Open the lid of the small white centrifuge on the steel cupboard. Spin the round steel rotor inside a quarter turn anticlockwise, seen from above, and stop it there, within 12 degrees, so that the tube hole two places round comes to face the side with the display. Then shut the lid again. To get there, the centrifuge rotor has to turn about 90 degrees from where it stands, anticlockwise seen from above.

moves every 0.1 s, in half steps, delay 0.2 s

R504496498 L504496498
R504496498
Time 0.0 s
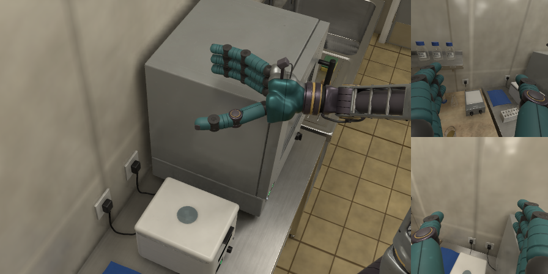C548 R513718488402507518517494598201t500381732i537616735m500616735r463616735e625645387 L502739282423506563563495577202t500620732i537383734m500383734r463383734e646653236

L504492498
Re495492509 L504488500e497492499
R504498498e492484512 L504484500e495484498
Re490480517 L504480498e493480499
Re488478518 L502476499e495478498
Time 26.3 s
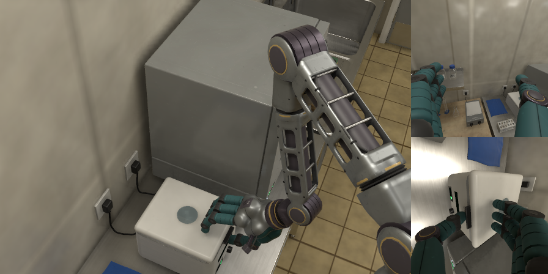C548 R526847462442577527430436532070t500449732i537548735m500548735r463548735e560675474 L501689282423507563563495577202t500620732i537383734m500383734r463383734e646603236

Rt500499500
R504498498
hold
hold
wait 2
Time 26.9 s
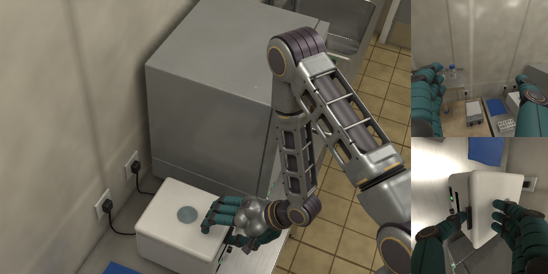C548 R526848463442577527430436532070t500449732i537548735m500548735r463548735e560677475 L501689282423507563563495577202t500620732i537383734m500383734r463383734e646603236

R502496499
hold
hold
R502496499
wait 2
R520496491t500494500i500505500m500505500r500505500
R538492481t500489500i500511500m500511500r500511500
R543466479498500496500t500484500i500516500m500516500r500516500
R531438486496502491500t500482500i500518500m500518500r500518500
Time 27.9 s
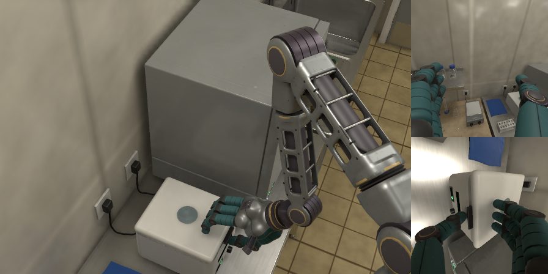C548 R529847461442577527430436532079t500445732i537553735m500553735r463553735e561677475 L501689282423507563563495577202t500620732i537383734m500383734r463383734e646603236

R509418496494500487500t500481500i500518500m500518500r500518500e498370437
R494414501494500485500t500481500i500518500m500518500r500518500
R485412505494500485500t500481500i500518500m500517500r500517500
R484410507491500484500t500482500i500517500m500517500r500517500
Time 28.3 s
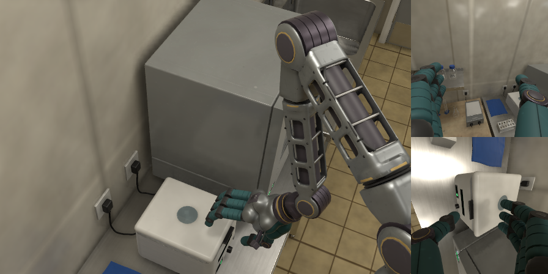C548 R533836460446581525427441534118t500426732i537572735m500572735r463572735e562663470 L502689282423506563563495578202t500620732i537383734m500383734r463383734e646603236

R486414508492500486500t500483500i500517499m500517499r500517499
R488426508494500487500t500484500i500517499m500518499r500518499
R493446503496500491500t500480500i500518500m500518500r500518500
R496470502t500480499i500515500m500515500r500515500
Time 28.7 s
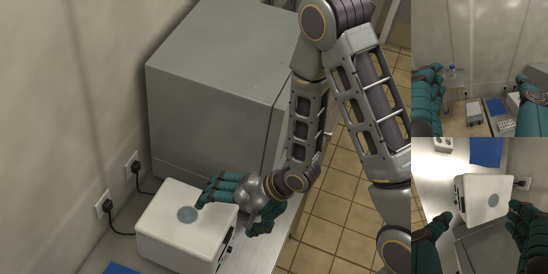C548 R530818461456587520421451537167t500402732i537598735m500598735r463598735e571631449 L502689282423506563563495577202t500620732i537383734m500383734r463383734e646603236

Rt500488501i500508501m500508501r500508501
Ri500507500m500507500r500507500
Rt500497500
Rt500496499
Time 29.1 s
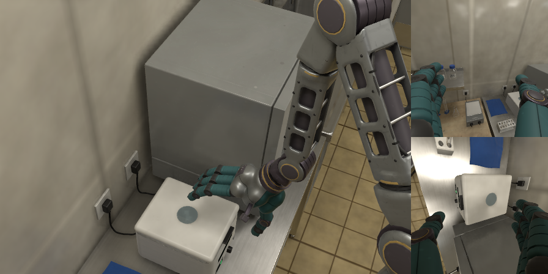C548 R529815462458588520420453537200t500384732i537613735m500613735r463613735e573627446 L501689282423506563563494577202t500620732i537383734m500383734r463383734e646603236

hold
hold
hold
hold
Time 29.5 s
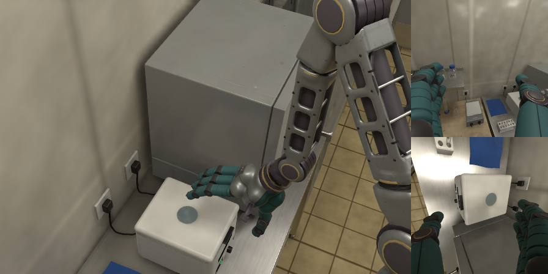C548 R529815462457588520420453537201t500381732i537617735m500617735r463617735e573627446 L502689282423507563563495577202t500620732i537383734m500383734r463383734e646603236

hold
hold
hold
hold
